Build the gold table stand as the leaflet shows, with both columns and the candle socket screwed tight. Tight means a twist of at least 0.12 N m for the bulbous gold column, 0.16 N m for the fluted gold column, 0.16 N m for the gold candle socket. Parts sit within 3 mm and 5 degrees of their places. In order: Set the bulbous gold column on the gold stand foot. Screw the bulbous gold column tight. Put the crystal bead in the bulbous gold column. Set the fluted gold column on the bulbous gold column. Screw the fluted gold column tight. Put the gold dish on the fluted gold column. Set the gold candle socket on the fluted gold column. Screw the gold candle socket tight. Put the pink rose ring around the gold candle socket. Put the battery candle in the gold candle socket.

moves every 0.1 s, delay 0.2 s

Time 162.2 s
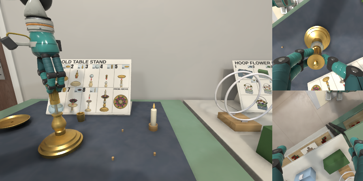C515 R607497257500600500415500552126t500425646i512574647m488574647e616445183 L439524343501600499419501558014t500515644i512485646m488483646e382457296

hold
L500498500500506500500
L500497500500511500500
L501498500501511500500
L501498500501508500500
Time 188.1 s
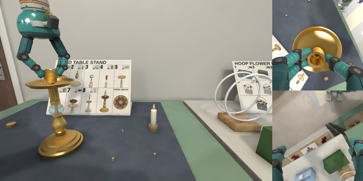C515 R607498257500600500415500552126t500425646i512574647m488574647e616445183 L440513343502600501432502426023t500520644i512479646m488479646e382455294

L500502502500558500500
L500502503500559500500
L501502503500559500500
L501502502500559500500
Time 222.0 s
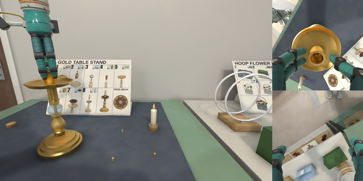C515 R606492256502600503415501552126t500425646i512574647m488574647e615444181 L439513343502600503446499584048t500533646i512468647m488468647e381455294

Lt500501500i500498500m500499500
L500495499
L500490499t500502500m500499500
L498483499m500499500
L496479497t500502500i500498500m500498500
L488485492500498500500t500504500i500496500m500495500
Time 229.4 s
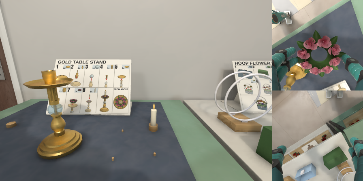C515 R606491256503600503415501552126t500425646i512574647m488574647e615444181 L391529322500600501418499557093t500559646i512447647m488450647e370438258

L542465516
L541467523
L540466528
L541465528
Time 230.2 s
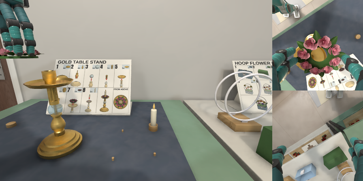C515 R606491256503600503415501552126t500425646i512574647m488574647e615444181 L430496337500600500418500557093t500559646i512447647m488450647e375448282

L514513510
L505521505
L501521501
L500516500
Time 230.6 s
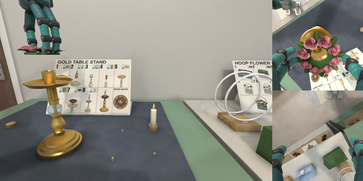C515 R606491256503600503415501552126t500425646i512574647m488574647e615444181 L439497343500600500418500557093t500559646i512447647m488450647e383455295

L500510500
L500505500
hold
hold
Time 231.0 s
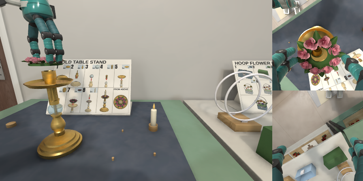C515 R606491256503600503415501552126t500425646i512574647m488574647e615444181 L439503343500600500418500557093t500559646i512447647m488450647e382456295

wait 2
L501500500
L501501501
L502502502
L501502502
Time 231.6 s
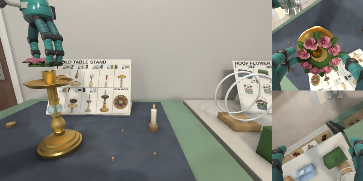C515 R606491256503600503415501552126t500425646i512574647m488574647e615444181 L439503343500600500418500557093t500559646i512447647m488450647e382456295

hold
hold
hold
L501501498
L502503496
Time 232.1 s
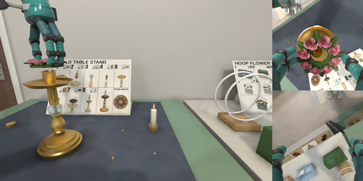C515 R606491256503600503415501552126t500425646i512574647m488574647e615444181 L439504343500600500418500557093t500559646i512447647m488450647e383457296

L501506496
L501507497
L501506498
L501504500
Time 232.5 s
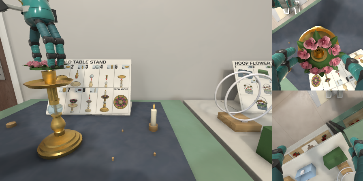C515 R606491256503600503415501552126t500425646i512574647m488574647e615444181 L440505342500600500418500557093t500559646i512447647m488450647e382457295

hold
L500501500
hold
hold
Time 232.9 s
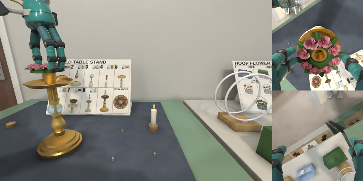C515 R606491256503600503415501552126t500425646i512574647m488574647e615444181 L440507342500600500418500557093t500559646i512447647m488450647e382457295

L500503500
L500507500
L500513500
L500516501
L499516501
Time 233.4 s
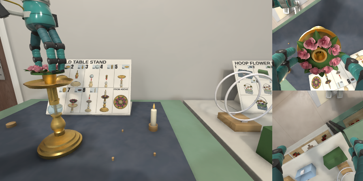C515 R606491256503600503415501552126t500425646i512574647m488574647e615444181 L440509342500600500418500557093t500559646i512447647m488450647e382457295

L500513500
L500508500
Lt500493500i500507500m500504500
L500501500t500497500i500502500m500501500
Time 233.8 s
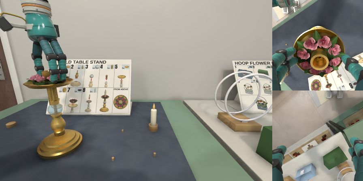C515 R606491256503600503415501552126t500425646i512574647m488574647e615444181 L440515342500600500418500557093t500559646i512447647m488450647e382458295

Lt500501500i500499500m500499500
L500501500t500502500i500498500m500497500
Lt500503500i500496500m500496500
Lt500503500i500496500m500495500
hold
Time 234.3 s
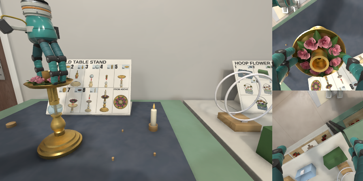C515 R606491256503600503415501552126t500425646i512574647m488574647e615444181 L440516342500600500418500557096t500561645i512446646m488450647e381458295

Lt500500501m500494500
Lm500493500
Lt500498500m500492500
Lm500492500
Lm500491500
Lt500502500i500497500m500486499
Lt500504500i500494500m500480498
Lt500502500i500495500m500478497
Lm500478496
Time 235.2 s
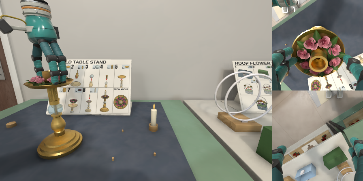C515 R606491256503600503415501552126t500425646i512574647m488574647e615444181 L440516342501600500417500556100t500563646i512442646m488449647e381458295

Lm500482496
Lm500485496
Lm500486496
L502499499i500502501
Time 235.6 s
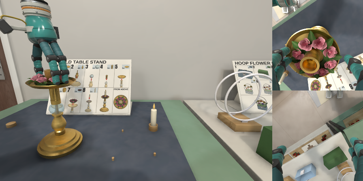C515 R606491256503600503415501552126t500425646i512574647m488574647e615444181 L440516342501600500417500556111t500565646i512436646m488437647e381458295

L500494500m500505501
L500485501m500511502
L500478501m500511502e502493500
L500479500m500507501
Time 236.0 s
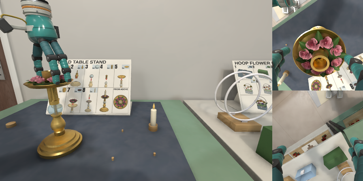C515 R606491256502600503415501552126t500425646i512574647m488574647e615444181 L440515342500600500418500557117t500565646i512437647m488425644e381458295

L499484500
L499492499
hold
hold
